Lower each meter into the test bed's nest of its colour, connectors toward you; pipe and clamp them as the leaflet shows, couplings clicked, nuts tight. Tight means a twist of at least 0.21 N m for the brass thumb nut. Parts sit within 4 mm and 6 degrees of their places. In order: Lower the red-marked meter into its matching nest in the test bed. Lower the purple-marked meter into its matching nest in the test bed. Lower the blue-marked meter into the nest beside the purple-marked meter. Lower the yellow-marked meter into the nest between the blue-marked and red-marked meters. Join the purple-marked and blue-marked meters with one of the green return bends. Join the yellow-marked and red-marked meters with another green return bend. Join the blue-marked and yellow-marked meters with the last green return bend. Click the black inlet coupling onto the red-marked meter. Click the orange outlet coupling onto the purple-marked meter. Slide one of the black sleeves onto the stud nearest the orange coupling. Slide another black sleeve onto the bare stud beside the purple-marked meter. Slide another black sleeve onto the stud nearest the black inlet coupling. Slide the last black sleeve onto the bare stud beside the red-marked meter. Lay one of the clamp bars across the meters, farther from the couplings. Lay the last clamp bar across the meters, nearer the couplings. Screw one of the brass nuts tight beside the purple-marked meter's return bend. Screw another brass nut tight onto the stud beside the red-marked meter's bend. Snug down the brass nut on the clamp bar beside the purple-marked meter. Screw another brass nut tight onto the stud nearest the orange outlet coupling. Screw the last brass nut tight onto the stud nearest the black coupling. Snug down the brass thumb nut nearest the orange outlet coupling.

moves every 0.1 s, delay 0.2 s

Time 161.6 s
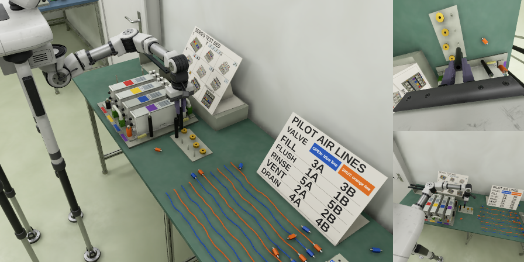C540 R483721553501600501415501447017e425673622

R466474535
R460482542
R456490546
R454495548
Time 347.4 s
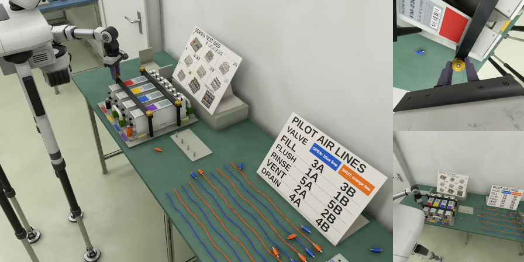C540 R396735643500600500456500410029e310690668

R501499499500562500500e499496500
R501499499500562500500e500494500
R501499499500561500500
R501499499500561500500e500497500
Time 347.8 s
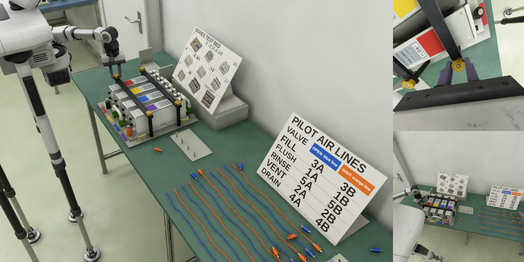C540 R396735643500600500401500486029e310688668

R501499499500561499500e499493498
R501499499500562499500
R500499499500562500500
R500499499500561500500
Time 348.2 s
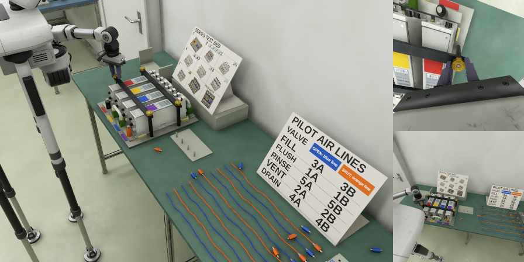C540 R396735643500600500418500558029e310688668

R500499499500557500500
R500499499500537500500
R500499499500515500500
hold
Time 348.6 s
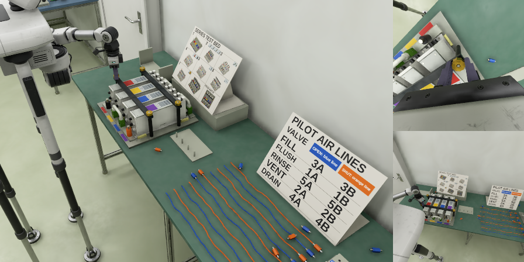C540 R396735643500600500490500600029e311694669

hold
R500499500500500500510
R500499500500500500508
hold
hold
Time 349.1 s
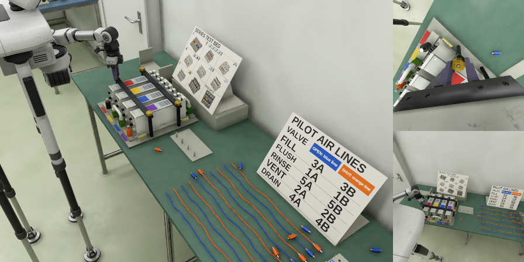C540 R396735643500600500504500600029e311695669

R500500500500496500500
R500500500500476500500
R500500500500454500500
R500500500500441500500
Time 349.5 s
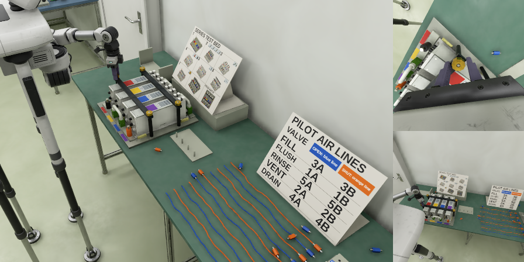C540 R396734643500600500502500600037e311694669

R500500500500439499500
R500500500500439499500
R500500500499439500500
R500500500499439500500
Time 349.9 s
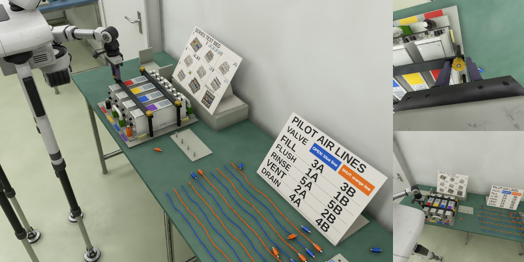C540 R396734643500600500434500575037e310689668

R500499500500438500500
R499499500500439500500
R500500500500439499500
R500500500499439499500
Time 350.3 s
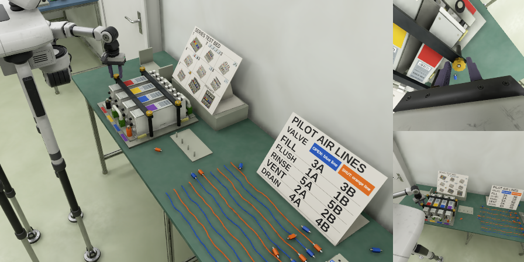C540 R396734643500600500400500498037e309681666

R500500500499439500500
R500500500500439500500
R500500500500439500500
R500500500500439500500
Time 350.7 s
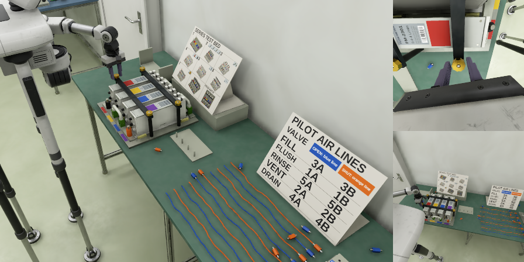C540 R396734643500600500437500422037e308673664

R500500500500438500500e499493499
R500500500500438499500e499497499
R500500500499439499500e498505501
R500500500500439500500e499500500
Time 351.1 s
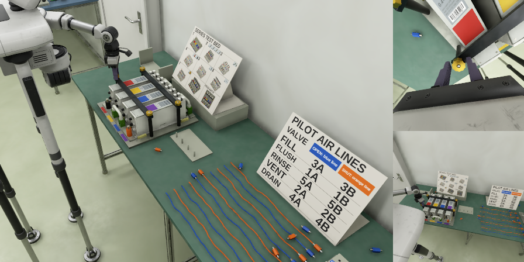C540 R396734643500600501519501402037e308665662

R500500500500439500500e501503501
R500500500500439500500e500500500
R500500500499439500500e500498499
R500500500500439500500e500499500
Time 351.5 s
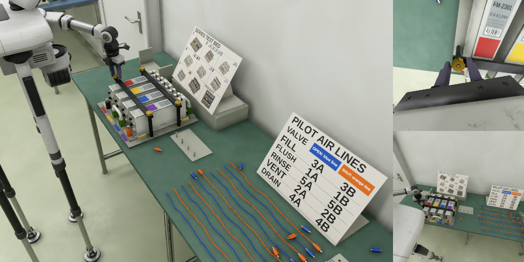C540 R396734643500600500587500451037e308666662

R500500500500439500500e501495498
R500500500500439500500e501489496
R500500500500443500500e500497499
R500499500500463500500
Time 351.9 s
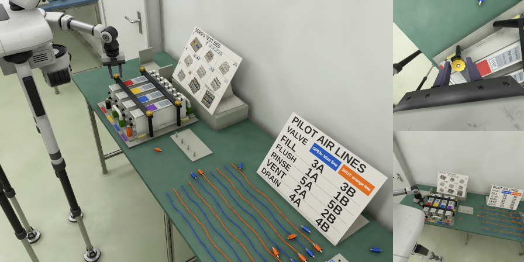C540 R396734643500600500594499535037e308665662

R501500500499485500500
R500500500
R500500499500500500500
hold
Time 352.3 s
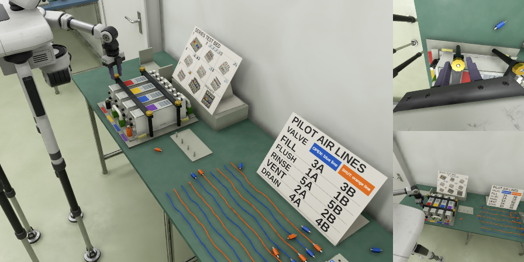C540 R396734643500600500561500579037e308664661

hold
R500500500500500500463
hold
hold
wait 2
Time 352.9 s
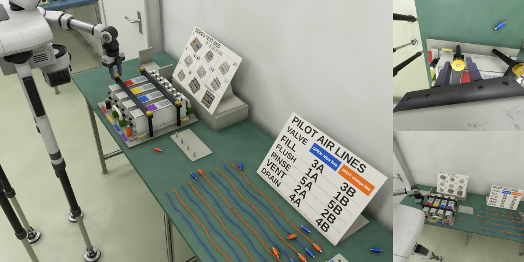C540 R396734643500600500561500579037e308664661

hold
R500500500500504500500
R500500500500524500500e499513505
R500500500500547500500
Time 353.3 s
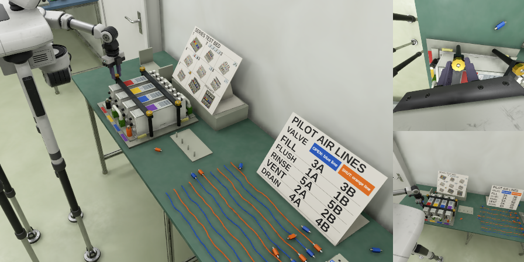C540 R396734643500600500563500578029e308664661

R500500500500559500500
R500500500500561500500
R500500501500561500500
R501500501500561500500e501523507
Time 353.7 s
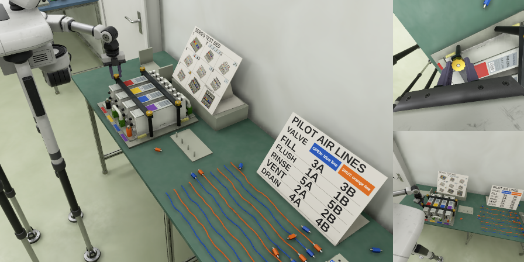C540 R396734643500600500597500525029e308670663

R501500501501561500500
R501500500500561499500
R501500500500561499500
R501500500500561500500
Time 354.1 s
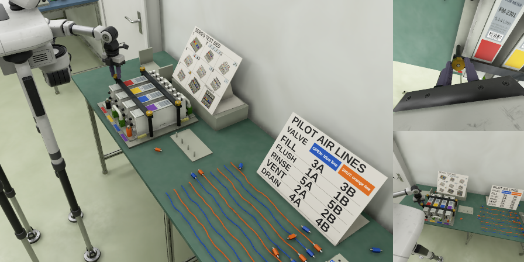C540 R396734643500600500582500443029e309679666

R501500500500562500500e505520504
R501500500500562499500
R501500500500561499500e500504500
R501500500500561499500e500497499
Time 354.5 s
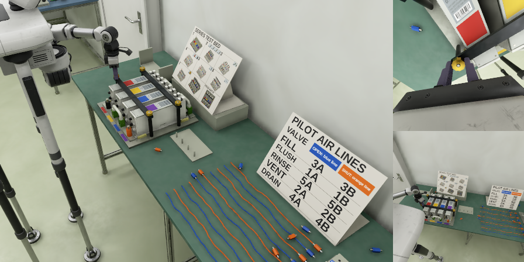C540 R396734643500600500509500400029e310687667

R501500500500561500500
R501500499500561500500e500502501
R501500499500561500500e501496500
R501500499500562500500
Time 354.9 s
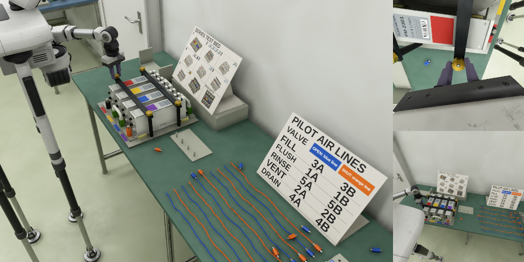C540 R396734643500600500430500429029e310689668

R501500500500562500500e500502501
R501500500500561500500e500493499
R501500500500561500500
R501500500500561500500e500503501
